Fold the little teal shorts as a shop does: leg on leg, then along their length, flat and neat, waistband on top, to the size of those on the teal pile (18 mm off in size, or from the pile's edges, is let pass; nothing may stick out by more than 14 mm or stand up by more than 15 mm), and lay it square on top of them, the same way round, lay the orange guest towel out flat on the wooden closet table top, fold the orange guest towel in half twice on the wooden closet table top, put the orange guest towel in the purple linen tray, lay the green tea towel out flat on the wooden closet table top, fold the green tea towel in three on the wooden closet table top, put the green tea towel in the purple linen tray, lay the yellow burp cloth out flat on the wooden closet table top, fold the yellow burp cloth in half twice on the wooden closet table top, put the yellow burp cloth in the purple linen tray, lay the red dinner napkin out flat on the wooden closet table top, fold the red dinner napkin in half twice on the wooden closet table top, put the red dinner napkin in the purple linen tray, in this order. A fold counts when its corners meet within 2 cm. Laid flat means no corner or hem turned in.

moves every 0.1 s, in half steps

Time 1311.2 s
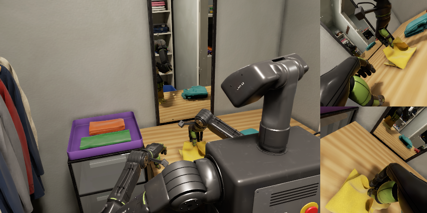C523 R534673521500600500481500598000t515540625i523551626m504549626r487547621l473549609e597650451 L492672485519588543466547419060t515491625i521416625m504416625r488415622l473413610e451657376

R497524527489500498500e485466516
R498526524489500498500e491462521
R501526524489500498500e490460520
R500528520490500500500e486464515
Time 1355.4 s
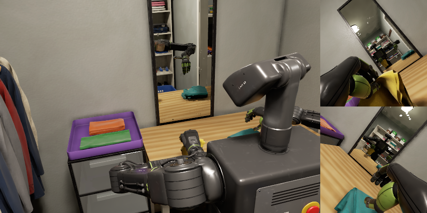C523 R606647516473586544455449573039t515520624i521574625m504574625r487575621l473576609e685617424 L527653495491563577507577437000t518461624i525447625m504449626r488455621l473451609e460638416

R511488492503506500500 L451452521496498498500e468460494
R511486495501508502500 L447454519496498498500e467462489
R508488494501508502500 L445456520497498500500
R506490495503506500500 L447460522496498501500
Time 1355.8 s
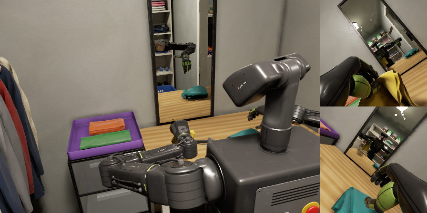C523 R609645515475585546459447575039t515520624i521574625m504574625r487575621l473576609e687616422 L516643500490566575508575435000t518461624i525447625m504449626r488455621l473451609e453630414

R505492496503504500500 L447462522
R504490495503504500500 L448462523497498500500
R505492494503504500500 L445464523
R505492494503504500500 L445466523497500500500e478468484
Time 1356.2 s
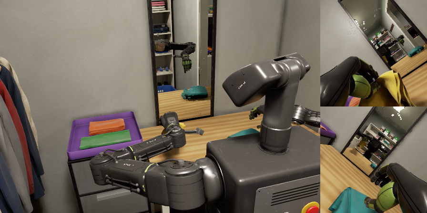C523 R610644514476584548462446575039t515520624i521574625m504574625r487575621l473576609e688615421 L505636506489568573509574433000t518461624i525447625m504449626r488455621l473451609e448624410

R505492496504504502500 L444470521497500500500e478468484
R504492495 L442470523499498498500e481472484
R504494495501504502500 L441474524497498500500
R502494496503504500500 L438474523497498500500
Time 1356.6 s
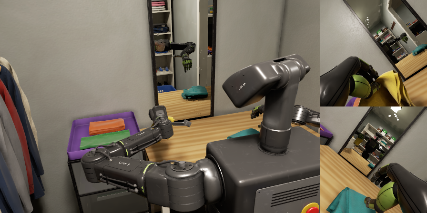C523 R612643514476583551465444575039t515520624i521574625m504574625r487575621l473576609e688615420 L491629512489570571510572431000t518461624i525447625m504449626r488455621l473451609e443616406

R502496496503504500500 L439480522
L451482518499500498500
R500496497501502502500 L464488512
hold
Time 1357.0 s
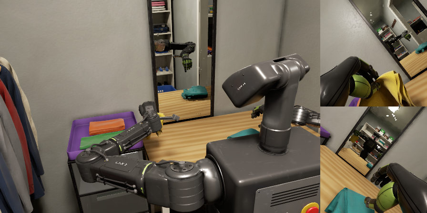C523 R612642514476582552467443575039t515520624i521574625m504574625r487575621l473576609e688615419 L482627515489571570511571430000t518461624i525447625m504449626r488455621l473451609e441615404

hold
hold
L499498498
hold
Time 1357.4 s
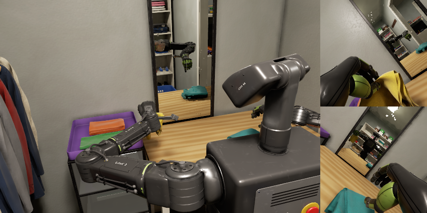C523 R612642514476582552467442575039t515520624i521574625m504574625r487575621l473576609e688615419 L482627516489570570511571430000t518461624i525447625m504449626r488455621l473451609e441615404

hold
hold
hold
hold
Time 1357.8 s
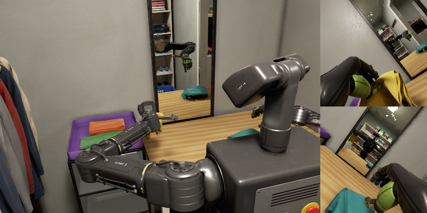C523 R612642514476582552467443575039t515520624i521574625m504574625r487575621l473576609e688615419 L481627516489570570511571430000t518461624i525447625m504449626r488455621l473451609e441615404

hold
hold
hold
B502502500
B507510501
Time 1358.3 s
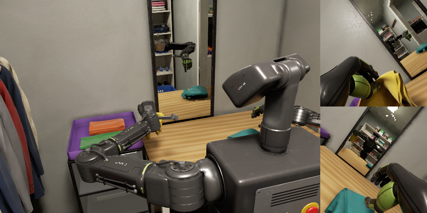C523 R612642514476582553467442575039t515520624i521574625m504574625r487575621l473576609e688615419 L481626516489570570511571431000t518461624i525447625m504449626r488455621l473451609e441615404

B515521502
B523533503
B529542503
B533547504
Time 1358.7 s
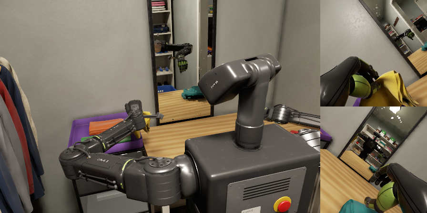C523 R593642521476582552466442575039t515520624i521574625m504574625r487575621l473576609e673615426 L462627522489570570512571431000t518461624i525447625m504449626r488455621l473451609e426615408

B535549504
B534548504
B530543504
B525536503
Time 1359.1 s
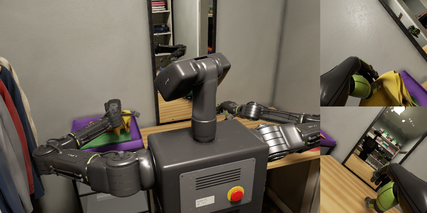C523 R568642531476582552465443574039t515520624i521574625m504574625r487575621l473576609e650615437 L437627530488571570513571431000t518461624i525447625m504449626r488455621l473451609e403615417

B518526502
B510514501
hold
B500500500
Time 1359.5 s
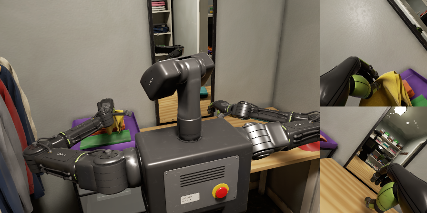C523 R562642533475582552465443574039t515520624i521574625m504574625r487575621l473576609e641614440 L431627532488570570513571431000t518461624i525447625m504449626r488455621l473451609e394615419

B501501500
B502502500
B502503500
B503505501
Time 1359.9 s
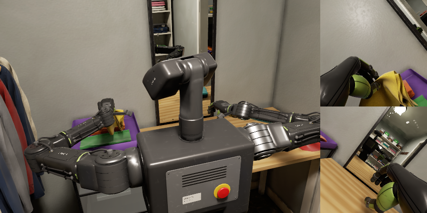C523 R561643534475582552465443574039t515520624i521574625m504574625r487575621l473576609e640615441 L431627533488571570513571431000t518461624i525447625m504449626r488455621l473451609e394615420

L499496496500500500500 B504506501
B504506500
B504506500
B505506501
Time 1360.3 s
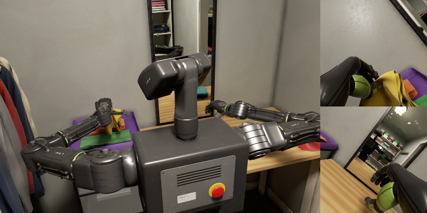C523 R558642535475582552465442574039t515520624i521574625m504574625r487575621l473576609e636615442 L427626533487571570513571431000t518461624i525447625m504449626r488455621l473451609e390615421

B505507501
B506508501
B506508500
B506508500
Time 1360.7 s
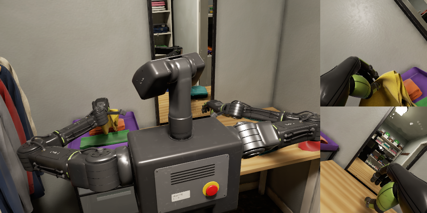C523 R554642537475582552465443574039t515520624i521574625m504574625r487575621l473576609e633615444 L423627535487571570513571431000t518461624i525447625m504449626r488455621l473451609e387615422

B506509501
L500498497 B506509501
B506509501
B506509501
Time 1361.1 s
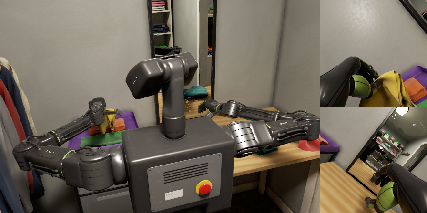C523 R549642538475582552465442574039t515520624i521574625m504574625r487575621l473576609e629615446 L419627536487571570513571431000t518461624i525447625m504449626r488455621l473451609e382615423

B506509501
B506508500
B506508500
B506508501
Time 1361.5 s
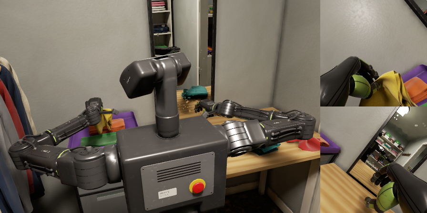C523 R545642540475582552465443574039t515520624i521574625m504574625r487575621l473576609e625615447 L414627538487571570513571431000t518461624i525447625m504449626r488455621l473451609e378615425

B505508501
B505507501
B505506500
B504505500
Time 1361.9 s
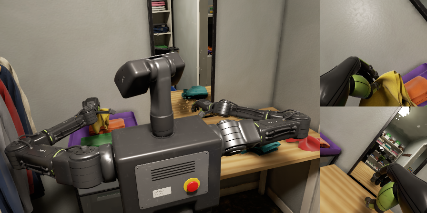C523 R541642541475582552465442574039t515520624i521574625m504574625r487575621l473576609e621615449 L411627539487571570513571431000t518461624i525447625m504449626r488455621l473451609e375615426

B503505500
B503504501
B503503501
B502503500
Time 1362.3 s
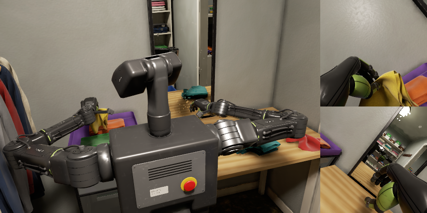C523 R539642542475582552464442574039t515520624i521574625m504574625r487575621l473576609e619615450 L408627539487571570513571431000t518461624i525447625m504449626r488455621l473451609e372615426

hold
hold
hold
hold
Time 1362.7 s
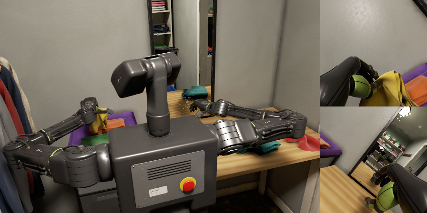C523 R539642542475582552465442574039t515520624i521574625m504574625r487575621l473576609e618615450 L408627539487571570513571431000t518461624i525447625m504449626r488455621l473451609e372615426

B501501500
hold
B501501501
B501502501
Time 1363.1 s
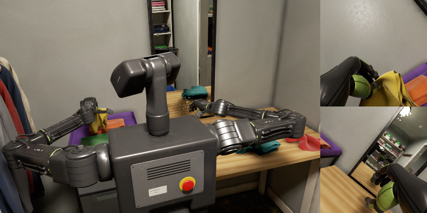C523 R538642543474582551464443574039t515520624i521574625m504574625r487575621l473576609e618615450 L407627540487571570513571431000t518461624i525447625m504449626r488455621l473451609e372615427

hold
B502502500
B502503500
B502503500
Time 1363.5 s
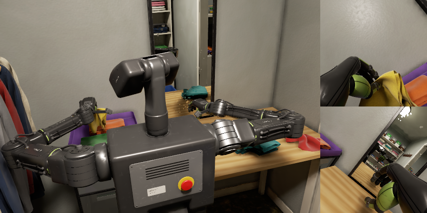C523 R537642543474582552464443574039t515520624i521574625m504574625r487575621l473576609e617615451 L406627540487571570513571431000t518461624i525447625m504449626r488455621l473451609e370615427

B502503500
B502503500
B503504500
B503504500
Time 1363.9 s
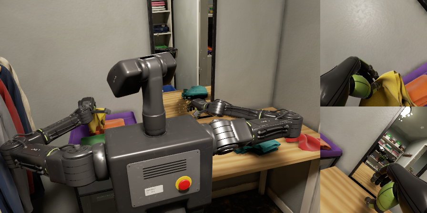C523 R535642543474582552464442574039t515520624i521574625m504574625r487575621l473576609e615615451 L405627540487570570513571431000t518461624i525447625m504449626r488455621l473451609e369615427

B503504501
B503504501
B503504500
B503504500
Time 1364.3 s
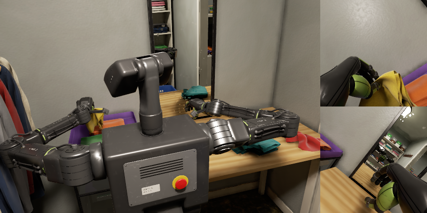C523 R533642544474582551464443574039t515520624i521574625m504574625r487575621l473576609e613615452 L402627541487571570513571431000t518461624i525447625m504449626r488455621l473451609e367615428

B503504500
B503505501
B503505501
B503504500
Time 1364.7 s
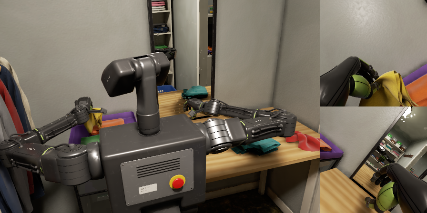C523 R530642545474582551464443574039t515520624i521574625m504574625r487575621l473576609e611615453 L400627542486571570514571431000t518461624i525447625m504449626r488455621l473451609e364615429

B503504500
B503505500
B503505501
B503504500
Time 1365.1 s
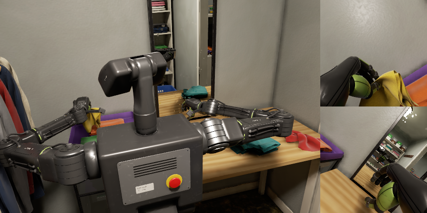C523 R528642546474582551464442574039t515520624i521574625m504574625r487575621l473576609e608615454 L398627542486571570514571431000t518461624i525447625m504449626r488455621l473451609e362615429

B503504500
B503504500
B503504501
B503504501
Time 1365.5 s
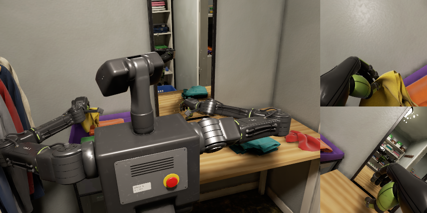C523 R526642547474582551464442573039t515520624i521574625m504574625r487575621l473576609e606615455 L396627543486571570514571431000t518461624i525447625m504449626r488455621l473451609e360615430

B503504500
B502503500
B502503500
B502503501
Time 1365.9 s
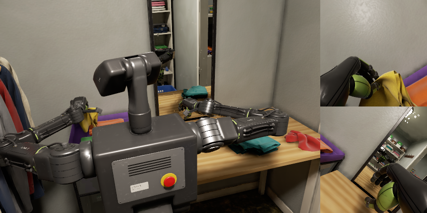C523 R524642547474582551464442573039t515520624i521574625m504574625r487575621l473576609e605615456 L394627544486571570514571431000t518461624i525447625m504449626r488455621l473451609e358615430

B502503500
B502502500
B502502500
B501502501
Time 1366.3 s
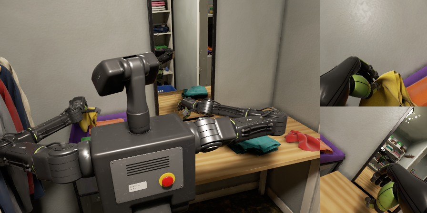C523 R523642548474582551464443573039t515520624i521574625m504574625r487575621l473576609e603615456 L392627544486571570514571431000t518461624i525447625m504449626r488455621l473451609e357615431

hold
B501501500
hold
hold
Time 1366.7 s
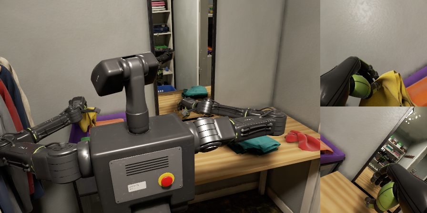C523 R522642548474582551464442573039t515520624i521574625m504574625r487575621l473576609e603615457 L392627544486571570514571431000t518461624i525447625m504449626r488455621l473451609e357615431

hold
hold
hold
hold
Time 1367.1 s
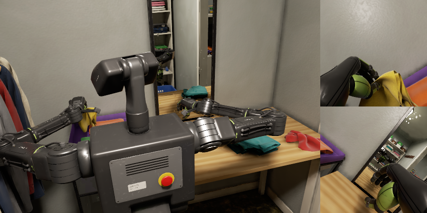C523 R523642548474582551464442573039t515520624i521574625m504574625r487575621l473576609e603615457 L392627544486571570514571431000t518461624i525447625m504449626r488455621l473451609e357615431

hold
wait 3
L499498498494500499500
L498498501489500498500
L499498506482500496500
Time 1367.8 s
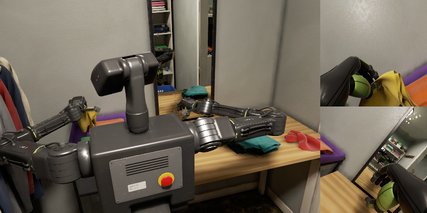C523 R522642548474582551464442573039t515520624i521574625m504574625r487575621l473576609e603615457 L392627544487573567514568428000t518461624i525447625m504449626r488455621l473451609e357613432

L500500507476500495500
L501500509474500494500
L500500507474500494500
L500500507475500496500
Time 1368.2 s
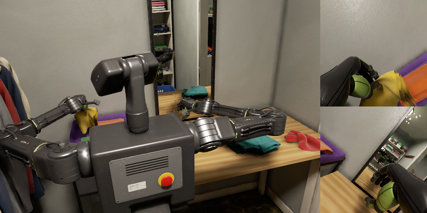C523 R522642548474582551464442573039t515520624i521574625m504574625r487575621l473576609e603615457 L392628546490585552517553417000t518461624i525447625m504449626r488455621l473451609e359608436

L499500506475498496500
L500500507474500494500
L500500507474500494500
L499498508474500494500
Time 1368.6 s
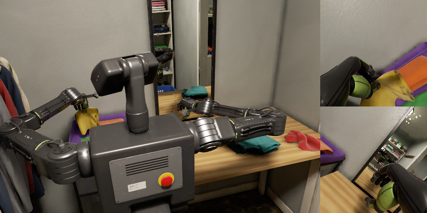C523 R522642548474582551464442573039t515520624i521574625m504574625r487575621l473576609e603615457 L392629548493594534519535408000t518461624i525446625m504449626r488456621l473451609e363603442

L500500507475500493500t502467483e525474531
L500500507476500495500
L498502507475498496500
L499504508474498494500
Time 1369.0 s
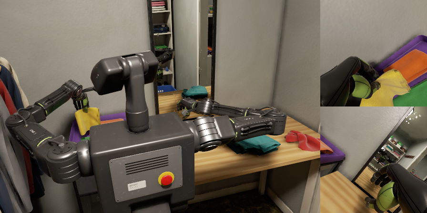C523 R522642548474582551464443573039t515520624i521574625m504574625r487575621l473576609e603614457 L393630549497599516520516403000t518460624i525446625m504449626r488456620l473451609e368598448

L500500507474500494500
L500500507475500496500
L499502508476500495500
L498502507480500497500
